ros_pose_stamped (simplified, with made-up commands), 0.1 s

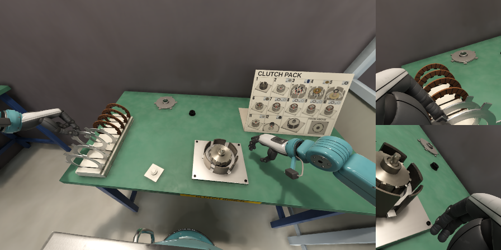R 445 -246 68, 10 6 -99, 85 52 12, 40, tips 15 19 124, 23 74 125, 7 74 125. L 410 448 164, 2 -50 -87, -100 -3 0, 0, tips 15 -39 124, 17 -51 125, 7 -44 63. Base. Camera 135 8 546, 67 7 -74, 10 -100 0
right_pose: {position: {x: 0.4450, y: -0.2461, z: 0.0678}, orientation: {x: 0.489, y: 0.870, z: 0.050, w: 0.030}}
right_gripper: {position: 0.0403}
right_thumb: {thumb_x: 0.0151, thumb_y: 0.0191, thumb_z: 0.1242}
right_index: {index_x: 0.0233, index_y: 0.0744, index_z: 0.1252}
right_middle: {middle_x: 0.0065, middle_y: 0.0745, middle_z: 0.1251}
left_pose: {position: {x: 0.4100, y: 0.4482, z: 0.1642}, orientation: {x: 0.695, y: -0.672, z: 0.185, w: 0.179}}
left_gripper: {position: 0.0000}
left_thumb: {thumb_x: 0.0151, thumb_y: -0.0395, thumb_z: 0.1238}
left_index: {index_x: 0.0167, index_y: -0.0510, index_z: 0.1253}
left_middle: {middle_x: 0.0066, middle_y: -0.0437, middle_z: 0.0635}
base: {forward: 0.0000, left: 0.0000, turn_left: 0.000}

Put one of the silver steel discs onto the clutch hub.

right_pose: {position: {x: 0.4450, y: -0.2462, z: 0.0675}, orientation: {x: 0.489, y: 0.870, z: 0.050, w: 0.030}}
right_gripper: {position: 0.0401}
right_thumb: {thumb_x: 0.0152, thumb_y: 0.0191, thumb_z: 0.1242}
right_index: {index_x: 0.0233, index_y: 0.0746, index_z: 0.1252}
right_middle: {middle_x: 0.0065, middle_y: 0.0748, middle_z: 0.1251}
left_pose: {position: {x: 0.4095, y: 0.4410, z: 0.1893}, orientation: {x: 0.712, y: -0.651, z: 0.178, w: 0.194}}
left_thumb: {thumb_x: 0.0173, thumb_y: -0.0590, thumb_z: 0.1160}
left_index: {index_x: 0.0207, index_y: -0.0309, index_z: 0.1161}
left_middle: {middle_x: 0.0066, middle_y: -0.0448, middle_z: 0.0627}
base: {forward: 0.0001, left: 0.0001, turn_left: 0.000}
